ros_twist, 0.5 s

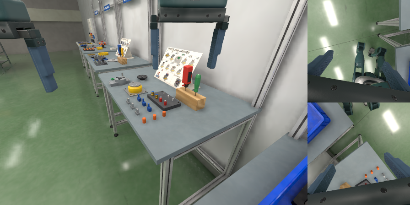R 407 -89 429, 0 0 -100, 0 100 0, 110. L 353 220 407, 0 0 -100, 0 -100 0, 110. Base. Head -4 29. Camera 120 -6 494, 87 -6 -49, -7 -100 0

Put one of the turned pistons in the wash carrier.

right_twist: {linear: {x: 0.012, y: -0.024, z: -0.013}, angular: {x: 0.10, y: 0.06, z: -0.02}}
right_gripper: {position: 0.110}
left_twist: {linear: {x: 0.000, y: 0.000, z: 0.000}, angular: {x: 0.00, y: 0.00, z: 0.00}}
left_gripper: {position: 0.110}
cmd_vel: {linear: {x: 0.000, y: 0.000}, angular: {z: 0.000}}
head: {pan: 0.00, tilt: 0.00}
